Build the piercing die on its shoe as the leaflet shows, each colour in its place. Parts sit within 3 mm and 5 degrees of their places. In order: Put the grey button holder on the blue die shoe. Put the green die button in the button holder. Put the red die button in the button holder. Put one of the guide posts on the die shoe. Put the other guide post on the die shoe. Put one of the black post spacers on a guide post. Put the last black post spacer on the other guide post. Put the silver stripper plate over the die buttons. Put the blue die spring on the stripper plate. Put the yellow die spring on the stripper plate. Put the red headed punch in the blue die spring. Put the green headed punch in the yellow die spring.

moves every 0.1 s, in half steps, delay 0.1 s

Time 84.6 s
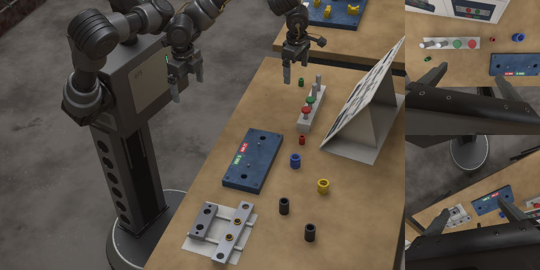C541 R464742577500600500559500581110e416660532 L554767623500600500441500419110e534687682

hold
R500496500 L500494500
R500482500e500482500 L500482500e500482500
R500464500e500464500 L500466500e500464500
R498448501e498450501 L500448500e500450500
R498440501e494448502 L498440501e497446499
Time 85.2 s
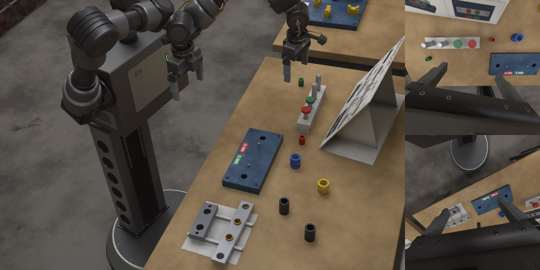C541 R464739577500600500559500581110e415657533 L554763623500600500441500419110e534684682

R498442501e494448502 L498440501e496448500
R500450500e498452501 L499450498e500452500
R500454500e500454500 L500454500e500454500
R502458499e502456499 L500458500e502456499
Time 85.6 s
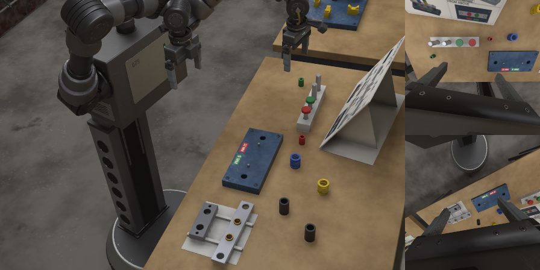C541 R464729577500600500559500581110e414647533 L554753623500600500441500419110e534674682

R500458500e502456499 L500458500e500456500
R500466500e506458498 L500464500e504460500
R498478501e507470495 L500478500e504472500
hold
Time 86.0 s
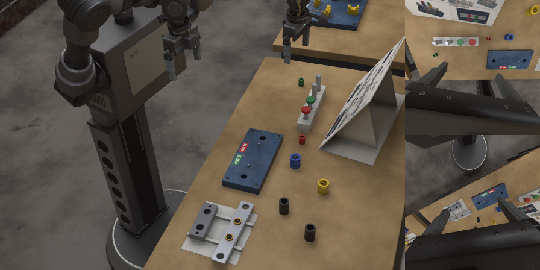C541 R464721577500600500559500581110e415639533 L554745623500600500441500419110e534666682

hold
hold
hold
hold
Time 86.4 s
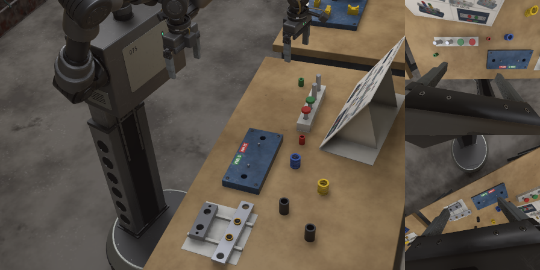C541 R464720577500600500559500581110e416637532 L554744623500600500441500419110e534664682

B503500503
B514500516
B529501534
L508504499 B540502548
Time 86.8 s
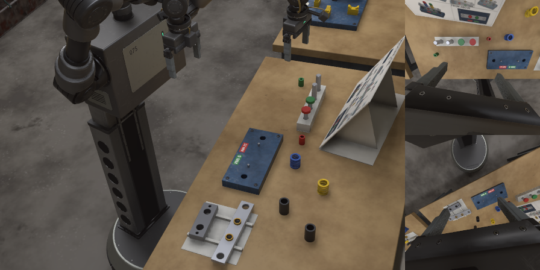C541 R465719577500600500558500582110e419637531 L554743625500600500442500418110e535664682

B542502550
B535501540
B520500522
hold
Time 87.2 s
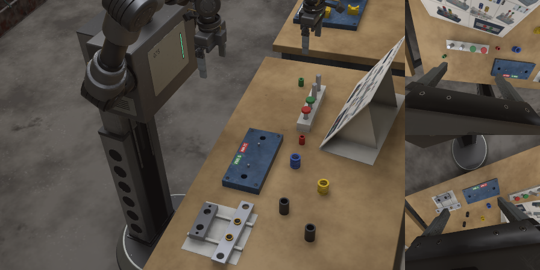C541 R488720576499600500547500589110e445637526 L570745635499600500453500412110e540664691

L478488501
L482490500
hold
R514504497
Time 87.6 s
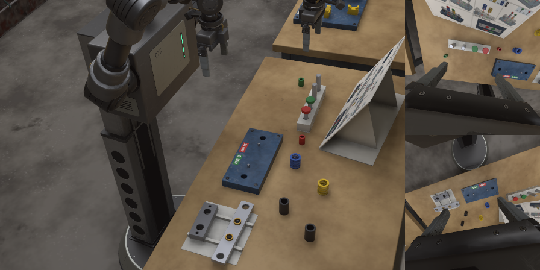C541 R486719577500600500545500589110e447637525 L568743637501600500455500411110e541664691

hold
hold
hold
hold
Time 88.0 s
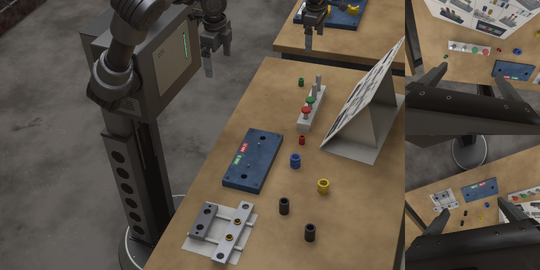C541 R489720577499600500545500589110e447637525 L570745636500600500455500411110e541664691

hold
hold
R503500485500506500462 L505502513500506500460
R493502469500512500500 L500502533500512500460
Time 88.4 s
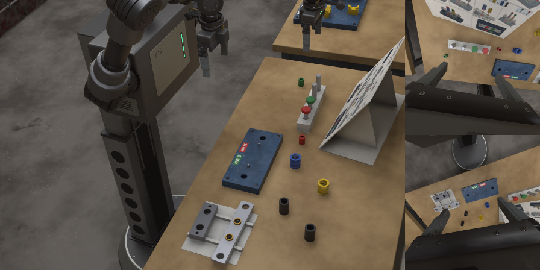C541 R488720577500600500545500589110e447637525 L569744636500600500454500411110e541664691

R482514443500522500500 L495514557500522500460
R476532426500530500500 L493536574500528500500
R476552407500538500500 L496562587500534500500
R479564402500542500500 L500580593500538500500e495550581
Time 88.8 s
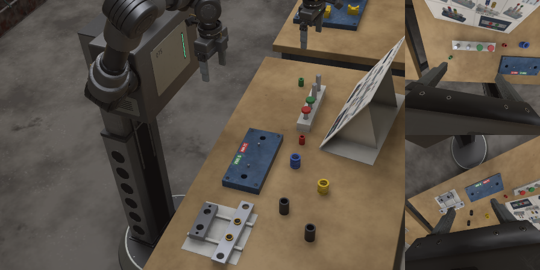C541 R485722568500600500556500583075e444639517 L569747646500600500444500417110e540667700

R478574400500544500500e480540418 L500590593500542500460
R474578401500544500500e481544422 L497596589500542500460
R471582404500544500500e484550426 L495600583500542500500
R474586408498544500500e489556427 L496604577502542500500e500586562
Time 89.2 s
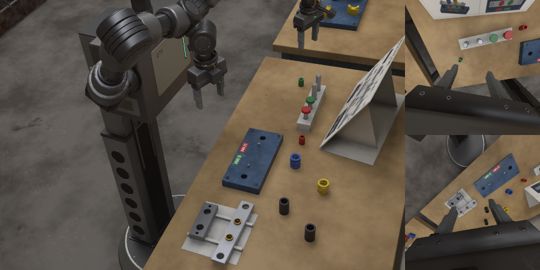C541 R482736549500600500577500564072e441647501 L569763663500600499424500435057e539677715

R477590411498544500500e492560432 L498608568502542500500e500590553
R479594412498544500500e494566433 L498616562502540500500e501598549
R480596418500544500500e494572433 L500620551500540500500e501596539
R479598423500544500500e495576437 L498618542500540500500e501592529
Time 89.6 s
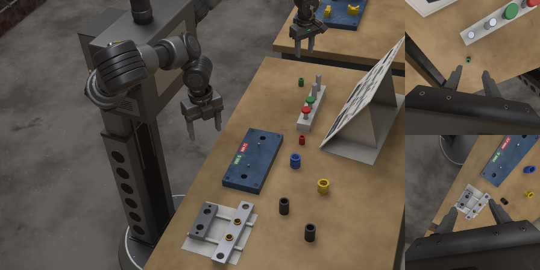C541 R477753532500600500592500539072e439659488 L568784676500600500409500458046e539694726

R480602427500544500500e496582441 L499610529500538500500e502580516
R481606430498544500500e500586447 L498596517500532498500e504568507
R483612438498544500500e501602444 L500574508500522498500e505554503
R487614446498544499500e500612449 L500550502500512498500e502538501
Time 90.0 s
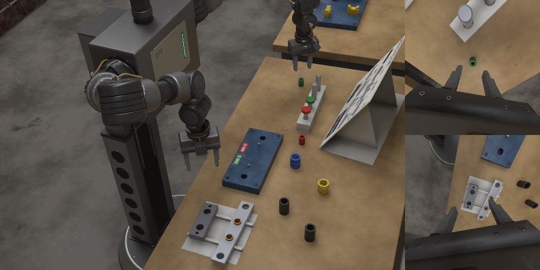C541 R473772518499600500599501511072e439674476 L568805683499600500402499481046e540710729

R487618456500544498500e500610457 L500526500e500522498
R491620463500542498500e502612467
R492610475500538498500e502604473
R497596486500534500500e506594484
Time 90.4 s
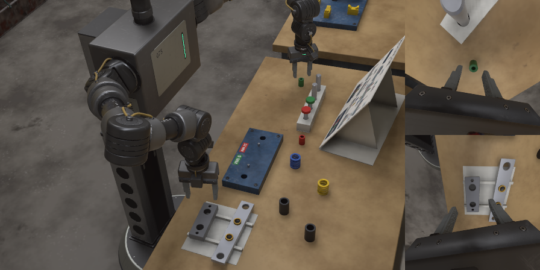C541 R471794509499600500598501482072e439695467 L568812683500600500401500487046e540715729

R499572494500524500500
R502550500500514498500
R502524501
R500510502 L500500500
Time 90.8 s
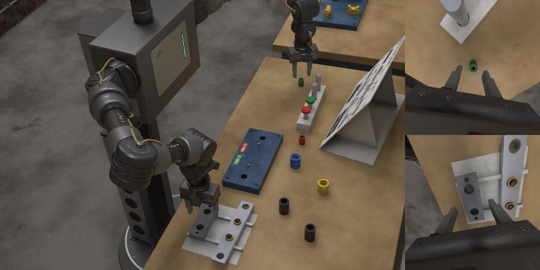C541 R470810507499600500594501466072e440709465 L568812683500600500401500486046e540715730

hold
hold
hold
R500518500e502522500
R498536500e504544499
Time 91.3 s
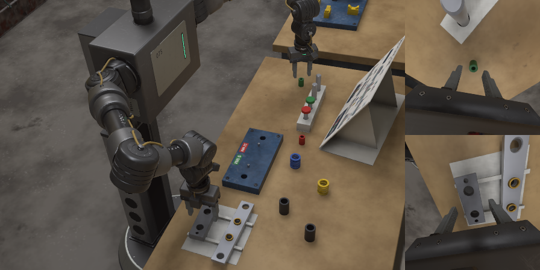C541 R470811507500600500594500465072e440710465 L568812683500600500401500486046e540715729

R496544501e501550498
R498538499
R500524500500500500500
hold
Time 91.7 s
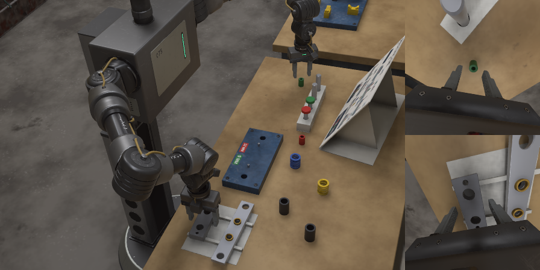C541 R470818507500600500594500465072e440718464 L568812683500600500401500486046e540715729

hold
hold
hold
R500500498500500500460
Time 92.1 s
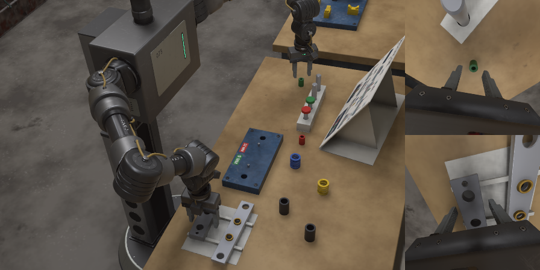C541 R470819508500600500594500465072e440719465 L568812683500600500401500486046e540715729

R500500500500500500460
R500500500500500500460
hold
R498500500500500500460
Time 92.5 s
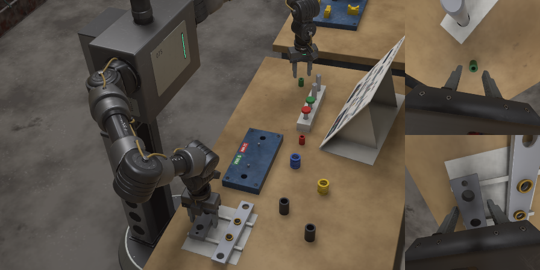C541 R470819507500600500594500465058e440719465 L568812683500600500401500486046e540715729

R500500500500500500460
R500500500500500500490
R500500500500500500490
R500492500500500500490
R500478502
